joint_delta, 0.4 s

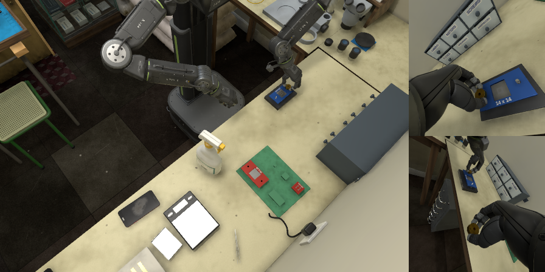R joints 34 79 -65 129 56 -36 11, 379 -232 909, 0 0 -100, 71 71 0, 18, tips 12 23 104, 20 54 105, 5 53 105, -9 36 47, -18 35 43. L joints 89 15 -128 105 41 -72 127, 481 48 869, 0 1 -100, -96 -27 0, 19, tips 14 -22 104, 20 -54 105, 5 -54 105, -8 -34 54, -18 -33 49. Torso joints 788. Base. Camera 783 -713 1903, -32 29 -90, 67 75 0

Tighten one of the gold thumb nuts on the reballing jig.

R498497498497496502501485t501511497i499493498m500496499r500500500l501499501 L503579485534378668308485t499487497i499505499m500506498r500500498l501500497 T503 B500500500
